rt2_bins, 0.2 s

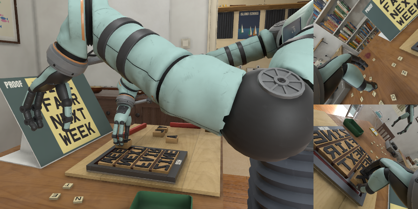R 582 29 63, 0 0 -100, 0 100 0, 31, tips 13 17 104, 18 61 105, 3 61 105. L 570 364 201, 0 0 -100, -100 0 0, 48, tips 13 -9 105, 18 -70 105, 4 -70 105. Base. Camera 261 720 313, 28 -94 -17, -96 -29 0

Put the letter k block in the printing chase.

0 128 128 123 128 128 129 204 128 128 128 128 128 128 128 128 128 128 128 128 128 128 128 100 128 128 128 128 128 128 128 128 128 128 128 128
